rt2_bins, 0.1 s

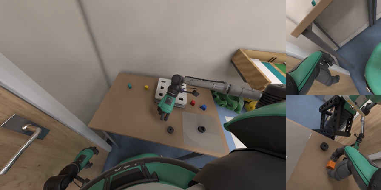R 319 -238 832, 0 0 -100, -69 73 0, 36, tips 15 22 124, 24 72 125, 6 73 125, -10 40 66, -22 39 60. L 245 238 644, 0 1 -100, -88 47 1, 40, tips 15 -19 125, 21 -74 125, 4 -74 125, -12 -75 122, -27 -77 109. Base. Camera 105 -22 1353, 60 -19 -78, -28 -96 2

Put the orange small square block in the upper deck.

0 128 128 128 128 128 127 176 128 131 128 128 125 128 128 124 128 128 128 128 128 128 128 128 128 128 128 128 128 148 128 128 128 128 128 128 128 128 128 128 128 128 128 128 128 128 128 128
